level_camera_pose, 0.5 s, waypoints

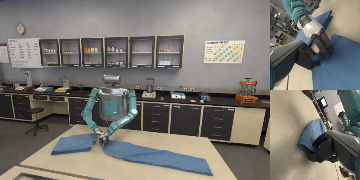R -298 757 1155, 17 93 -31, 96 -24 -18, 35, tips 14 21 124, 21 70 125, 4 72 125. L -290 739 1099, -2 99 -12, 98 0 -18, 2, tips 14 -33 124, 23 -49 125, 9 -52 126. Base. Camera 778, 0 18 98, 100 -1 0
R426689539517593469596476482035t500500500i500500500m500500500 L428685525498599488598500482002t500500500i500500500m500500500 B500500500

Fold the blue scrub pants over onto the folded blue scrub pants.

R427690538514594469596479483022t501506500i500492500m500493500 L428685525498599488598500482000t505471488i496520490m497512493
